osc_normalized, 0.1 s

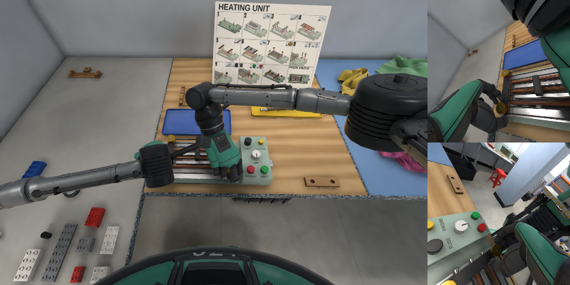R 354 -39 865, 0 0 -100, -87 -50 0, 34, tips 15 22 124, 24 71 125, 6 71 125, -10 40 66, -22 39 60. L 356 137 866, 0 0 -100, -87 -50 0, 33, tips 15 -23 125, 24 -71 126, 6 -71 125, -10 -40 66, -21 -39 60. Base. Head 0 52. Camera 99 0 1362, 57 0 -82, 0 -100 0

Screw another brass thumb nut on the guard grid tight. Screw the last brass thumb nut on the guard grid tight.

[-0.002, -0.003, -0.002, 0.000, 0.000, -0.010, 0.42, 0.003, 0.020, -0.006, -0.006, 0.004, -0.003, 0.000, 0.007, -0.006, 0.000, 0.000, -0.006, 0.000, 0.000, 0.000, 0.001, 0.000, -0.002, -0.001, -0.001, -0.018, 0.50, 0.000, -0.007, 0.000, 0.000, 0.010, 0.000, 0.000, 0.015, 0.000, 0.000, 0.000, 0.000, 0.000, 0.000, 0.000, 0.000, 0.000, 0.000, 0.000, 0.000]
